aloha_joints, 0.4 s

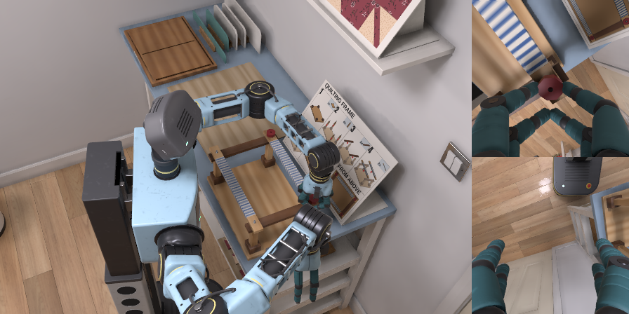R joints -12 125 35 122 129 -87 -45, 360 -251 1137, 0 0 -100, 0 100 0, 112, tips 19 -66 131, 19 66 131, -19 66 131, -19 -66 131. L joints 89 22 -83 91 89 -96 -129, 474 38 1006, 0 0 -100, 95 -31 0, 24, tips 19 20 131, 19 -20 131, -19 -6 127, -19 6 127. Torso joints 709. Base. Camera 123 -807 2259, 8 64 -76, 99 -11 1
[1.548, 0.376, -1.451, 1.584, 1.546, -1.679, -2.252, 0.21, 0.019, 0.020, 0.131, 0.019, -0.020, 0.131, -0.019, -0.006, 0.127, -0.019, 0.006, 0.127, -0.207, 2.175, 0.604, 2.134, 2.247, -1.516, -0.778, 1.00, 0.019, -0.066, 0.131, 0.019, 0.066, 0.131, -0.019, 0.066, 0.131, -0.019, -0.066, 0.131, 0.709, 0.000, 0.000, 0.000]

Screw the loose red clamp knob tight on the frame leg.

[1.543, 0.393, -1.444, 1.617, 1.547, -1.684, -2.593, 0.08, 0.019, 0.006, 0.126, 0.020, 0.001, 0.123, -0.019, -0.001, 0.125, -0.019, 0.001, 0.125, -0.206, 2.174, 0.603, 2.136, 2.246, -1.516, -0.777, 1.00, 0.019, -0.066, 0.131, 0.019, 0.066, 0.131, -0.019, 0.066, 0.131, -0.019, -0.066, 0.131, 0.709, 0.000, 0.000, 0.000]
